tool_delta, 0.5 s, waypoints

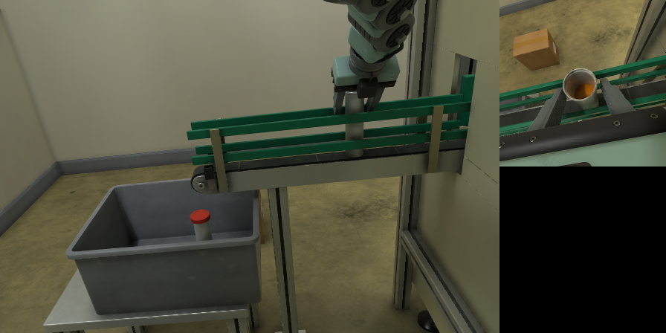R 193 260 792, 0 75 66, 100 1 -1, 58. Base. Camera 1030, -5 43 90, 99 11 0

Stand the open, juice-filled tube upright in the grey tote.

R500500500500500500481 B500500500
